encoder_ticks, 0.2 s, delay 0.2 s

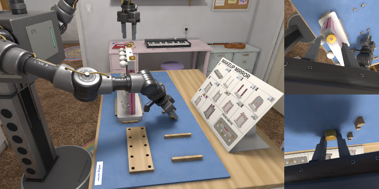R joints 69 7 -71 43 -46 -22 78, 761 -76 829, 52 27 -81, -45 89 0, 25. L joints 141 7 -130 91 -57 50 51, 513 119 1171, 0 -1 -100, 87 -49 1, 50. Torso joints 713. Base. Camera 672 -888 1386, -8 87 -48, 100 9 0
2836,2132,1241,2532,1523,1796,2931,25,3648,2130,568,3086,1400,2617,2634,50,713,0,0,2048

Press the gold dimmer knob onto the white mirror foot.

2836,2139,1244,2548,1517,1789,2938,0,3648,2129,567,3085,1400,2618,2633,50,713,0,0,2048
